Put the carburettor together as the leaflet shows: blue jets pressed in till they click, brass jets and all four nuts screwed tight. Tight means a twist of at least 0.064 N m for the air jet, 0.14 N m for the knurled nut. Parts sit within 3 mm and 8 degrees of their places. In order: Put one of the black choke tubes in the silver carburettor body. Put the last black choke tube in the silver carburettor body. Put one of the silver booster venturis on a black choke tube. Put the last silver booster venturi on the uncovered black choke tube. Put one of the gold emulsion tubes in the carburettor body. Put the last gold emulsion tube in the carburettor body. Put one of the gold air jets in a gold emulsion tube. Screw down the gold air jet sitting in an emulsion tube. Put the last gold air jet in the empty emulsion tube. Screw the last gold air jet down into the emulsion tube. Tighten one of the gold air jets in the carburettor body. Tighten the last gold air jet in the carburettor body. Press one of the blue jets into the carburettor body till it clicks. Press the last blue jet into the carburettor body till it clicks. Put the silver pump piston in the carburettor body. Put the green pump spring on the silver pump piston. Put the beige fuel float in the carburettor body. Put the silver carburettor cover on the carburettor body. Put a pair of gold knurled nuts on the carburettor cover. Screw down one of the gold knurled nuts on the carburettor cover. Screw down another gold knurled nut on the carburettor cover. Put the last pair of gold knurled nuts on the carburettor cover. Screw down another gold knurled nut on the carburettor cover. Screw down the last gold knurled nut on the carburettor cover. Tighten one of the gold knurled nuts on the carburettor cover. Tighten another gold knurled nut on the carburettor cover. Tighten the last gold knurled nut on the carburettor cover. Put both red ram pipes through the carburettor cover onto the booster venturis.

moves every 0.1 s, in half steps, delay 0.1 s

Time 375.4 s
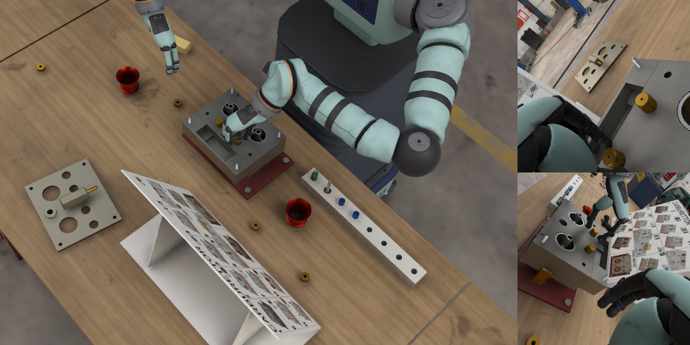C559 R472792494501600500539500408054t513506605i518573605m503572605e461762587 L513805452500600500591500542014t513479604i513442606m505463562e595757417

L502498502
L504500502
hold
L502498500
hold
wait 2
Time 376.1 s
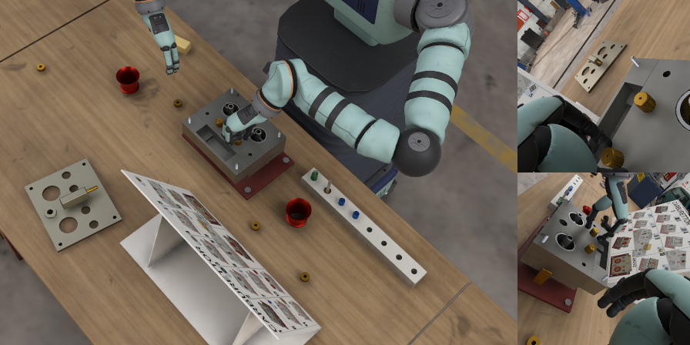C559 R472792494501600500539500408054t513506605i518573605m503572605e461762587 L513805451500600500591500542014t513479604i513443605m505463562e595757417

Li500500499
hold
Lt500497500i500503500
Lt500495500
Li500503500
Lt500496500i500505500
Lt500496500i500505500
Lt500496500i500505500
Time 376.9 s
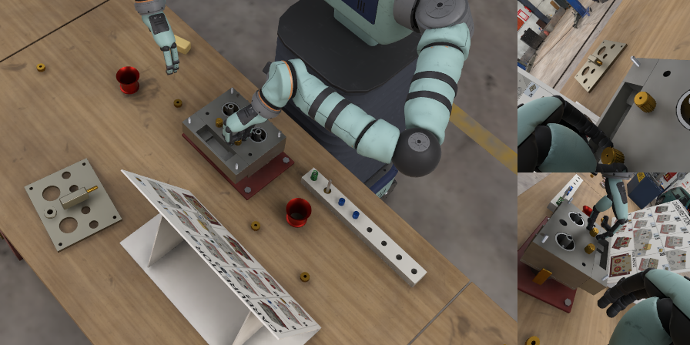C559 R472792494501600500539500408054t513506605i518573605m503572605e461762587 L513805451500600500591500542006t513474604i513447606m505463562e595757417

Lt499500500i501506500
Lt500498499i501504499
Lt500493498i501508497m500500498
L504500502t501488496i502512495m500500497
L504500502t501488496
Li502512496m500500497
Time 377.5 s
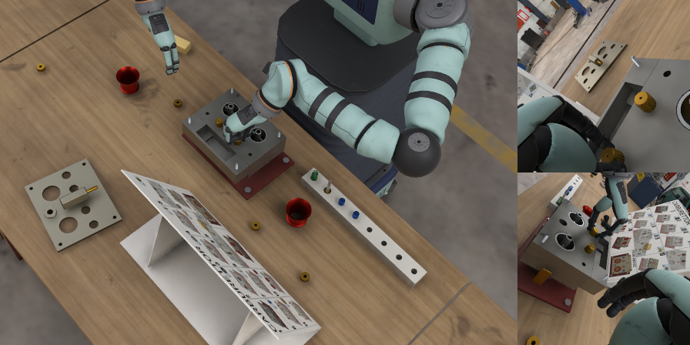C559 R472792494501600500539500408054t513506605i518573605m503572605e461762587 L513805451499600500591501542003t513472604i513449605m505463560e595757417

L502500502
Lm500500497
hold
hold
Lm500500498
hold
hold
Lm500500498
hold
hold
Lm500499498
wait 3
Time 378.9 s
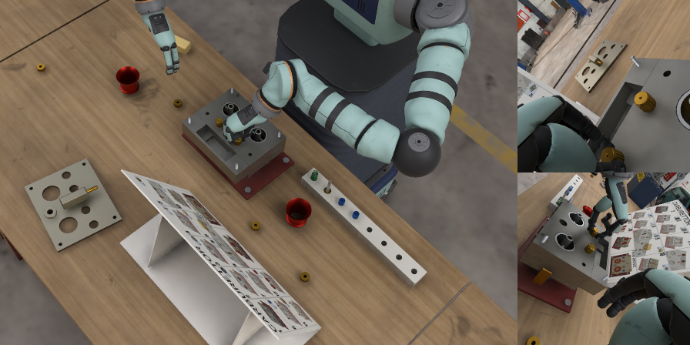C559 R472792494501600500539500408054t513506605i518573605m503572605e461762587 L513805451499600500591501542004t513472604i513449605m505462552e595757417

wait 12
L502500502500506500500
L502500502500518500500
L502500502500528500500
L502498502500532500500
L502500502500532500500
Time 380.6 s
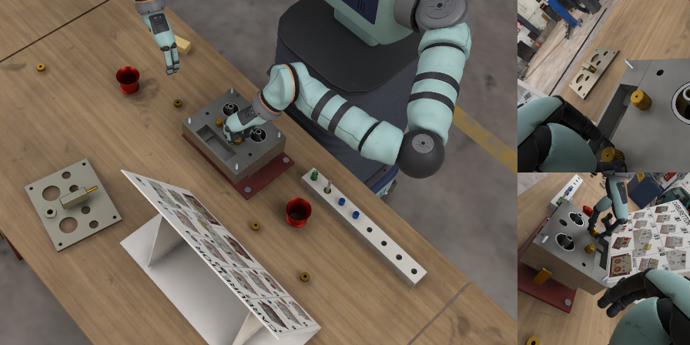C559 R472792494501600500539500408054t513506605i518573605m503572605e461762587 L513805451499600499596501529004t514472604i513449605m505462552e598757416

L502500502500530500500
L502500502500530498500
L502500502500532498500
L502500500500532500500
L502500500502530500500t497489497
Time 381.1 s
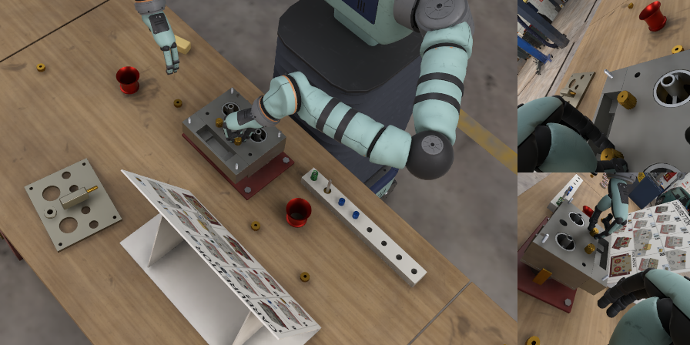C559 R472792494501600500539500408054t513506605i518573605m503572605e461762587 L513805452500600499600500500003t515472604i513449605m505462552e602757415

L502500500502530500500
L502500498500532500500
L502500498500532500500
L502500500500530500500
L502500502500530500500t494490496i502512496
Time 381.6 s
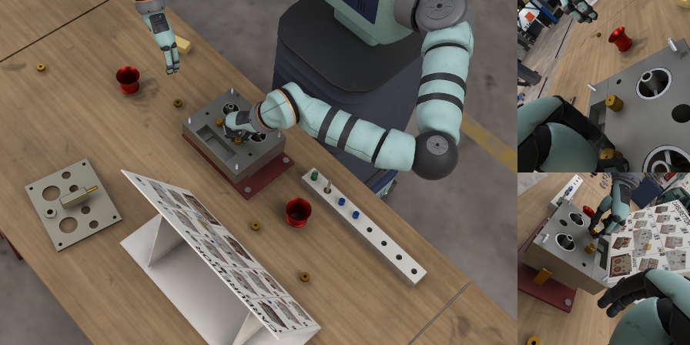C559 R472792494501600500539500408054t513506605i518573605m503572605e461762587 L513805451499600500596500471003t517471604i513449605m505462552e603757415

L502500502500532500500
L502500500500532500500
L502500500500530500500
L500500498500524500500
L500498498500514500500
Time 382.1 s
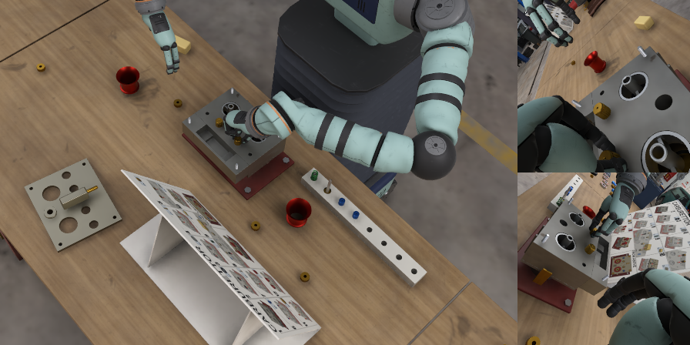C559 R472792494501600500539500408054t513506605i518573605m503572605e461762586 L514805452499600500584501446002t515471604i513451605m505462552e601758416

hold
hold
hold
L500500498498512500500
L502500498498542500500
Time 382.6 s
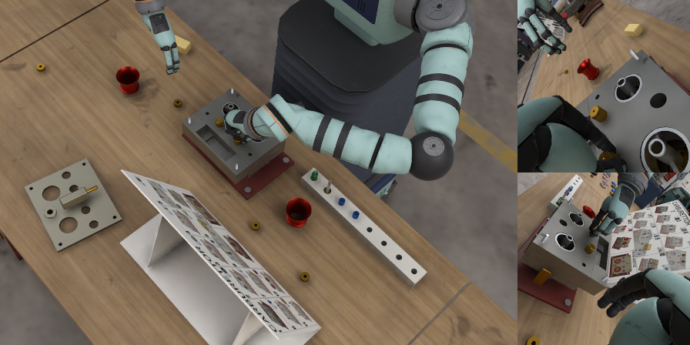C559 R472792494501600500539500408054t513506605i518573605m503572605e461762586 L514805452500600500580500440002t515471604i513451605m505462552e600758416

L502500500500564500500t494490496
L502500500500570500500
L502500498500572500500
L498500500500572500500
L498500502498572500500
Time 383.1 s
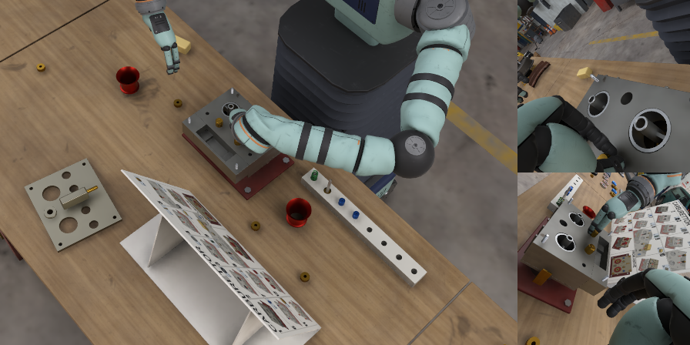C559 R472792494501600500539500408054t513506605i518573605m503572605e461762586 L515806452500600501528501404000t516468603i514455604m505462552e590761419

L500498502498572498500t498493498i501506498
L498498500500572498500
L496498502500560500500t498494498
L496498504498530500500t497495499
L498498504498510500500
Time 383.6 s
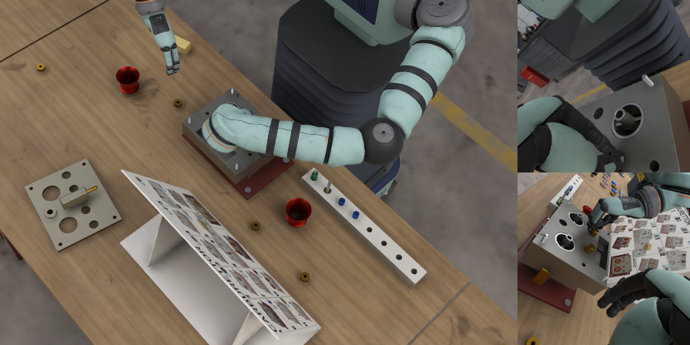C559 R472792494501600500539500408054t513506605i518573605m503572605e461762586 L515806452500600500475500403000t519464602i515458603m505462552e578760425

Li501504499
L498498502500500500500t496495499
L500498502t495496499i500503499m500501501
Lt495503500i499497500m500501504
L500498502t495510502i498489502m500501507
Lt494514502i498486502m500501508
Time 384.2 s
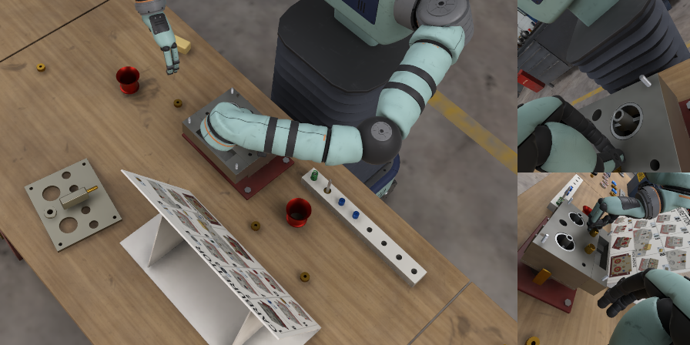C559 R472792494501600500539500408054t513506605i518573605m503572605e461762587 L515806452500600500474500403000t518465602i514456603m505463556e578760425

Lt494515502i498486502
Lt493514502i498487502m500501503
Lt493512501i499490502m500500502
Li499492502
Lt495506500
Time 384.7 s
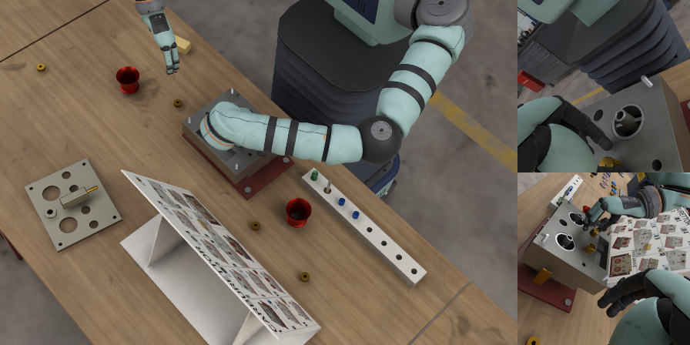C559 R472792494501600500539500408054t513506605i518573605m503572605e461762587 L515805452500600500474500403015t511481605i513443605m505464562e578759425

Lt497503500
Lt501497500
Lt503494500
hold
Lt502496499i500502499
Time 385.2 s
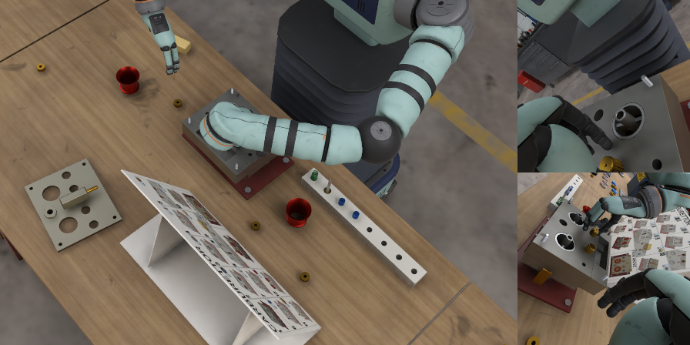C559 R472792494501600500539500408054t513506605i518573605m503572605e461762587 L515805452500600500474500403013t511479605i513443605m505464562e578759425

Lt502492498i501508498m500500498
Lt502490497i502511497m500500497
Lt502488497i502512497
Lt501499500i499495501m500500502
Lt500501501m500500502
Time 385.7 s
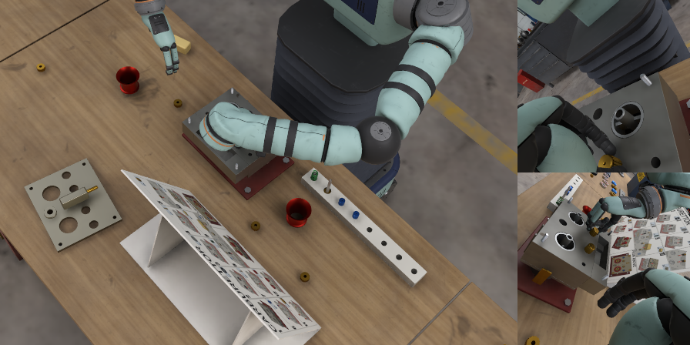C559 R472792494501600500539500408054t513506605i518573605m503572605e461762587 L515806451500600500474500403006t512477604i514453603m505464560e578759425

Li498490502
Li499495501m500500501
Lt501499501
L502500502
Li500498501
Lt501498500
Li500501500
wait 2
L502502500500488500500t501497499
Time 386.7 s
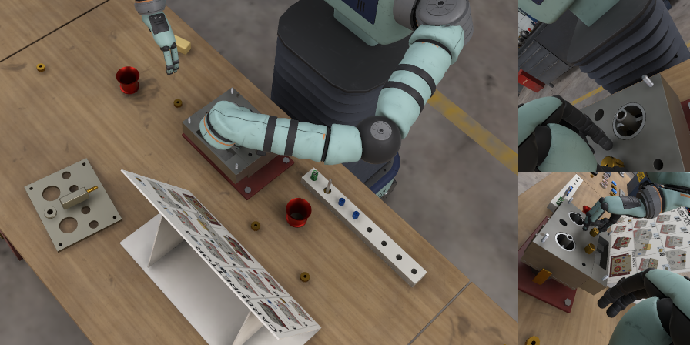C559 R472792494501600500539500408054t513506605i518573605m503572605e461762587 L515805452500600500474500403012t513479605i513444605m505464563e578759425

L502500500500464500500
L502498498500446500500t501497499
L502498496500440500500
L504498496500438502500t500499500
L504498498500438502500t499501500
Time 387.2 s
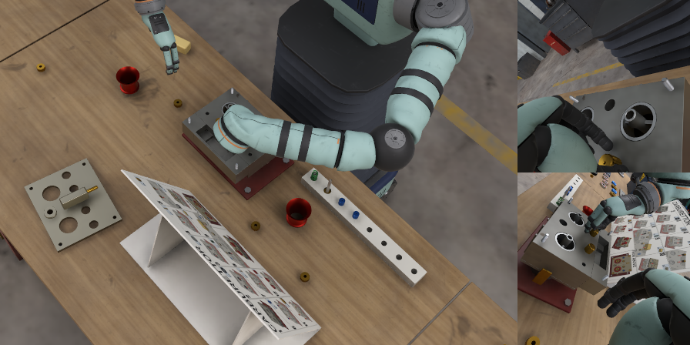C559 R472792494501600500539500408054t513506605i518573605m503572605e461762587 L515805451501600499515499401009t514476604i513444605m505464563e588761420

L504498498502440502500
L502498498502440502500
L502498498500440500500
L502498500500440500500
L502498500500440502500
